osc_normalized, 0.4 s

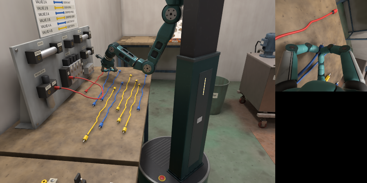R 531 163 843, 52 -45 -73, -28 -89 35, 9, tips 0 -16 136, 6 3 136, -14 8 136. Base. Camera -690 864 1290, 71 -56 -42, -62 -78 -2

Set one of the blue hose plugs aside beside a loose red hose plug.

[0.360, -0.352, 0.010, -0.001, -0.001, -0.011, 1.00, 0.000, 0.000, 0.000, 0.000, 0.000, 0.000, 0.000, -0.006, -0.007, 0.000, 0.000, 0.000]
